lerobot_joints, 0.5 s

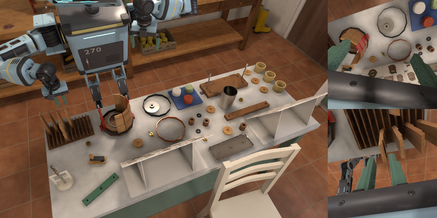R joints 114 66 -91 130 93 -91 -119, 371 -284 205, 0 0 -100, 4 -100 0, 24. L joints 143 44 -83 113 -56 106 -134, 362 187 429, 0 0 -100, 49 87 0, 110. Torso joints 457. Base. Camera 1258 -109 1094, -57 26 -78, 39 92 3
{"right_j1.pos": 114.0, "right_j2.pos": 66.2, "right_j3.pos": -90.6, "right_j4.pos": 129.7, "right_j5.pos": 92.9, "right_j6.pos": -91.4, "right_j7.pos": -118.9, "right_grip.pos": 22, "left_j1.pos": 142.6, "left_j2.pos": 44.1, "left_j3.pos": -83.5, "left_j4.pos": 113.3, "left_j5.pos": -56.2, "left_j6.pos": 105.8, "left_j7.pos": -134.2, "left_grip.pos": 100, "t1.pos": 457.1, "forward.pos": 0.0, "left.pos": 0.0, "turn_left.pos": 0.0}

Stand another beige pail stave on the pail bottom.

{"right_j1.pos": 109.7, "right_j2.pos": 66.3, "right_j3.pos": -92.6, "right_j4.pos": 129.6, "right_j5.pos": 87.8, "right_j6.pos": -88.1, "right_j7.pos": -118.9, "right_grip.pos": 22, "left_j1.pos": 142.6, "left_j2.pos": 44.1, "left_j3.pos": -83.5, "left_j4.pos": 113.3, "left_j5.pos": -56.2, "left_j6.pos": 105.8, "left_j7.pos": -134.2, "left_grip.pos": 100, "t1.pos": 457.1, "forward.pos": 0.0, "left.pos": 0.0, "turn_left.pos": 0.0}
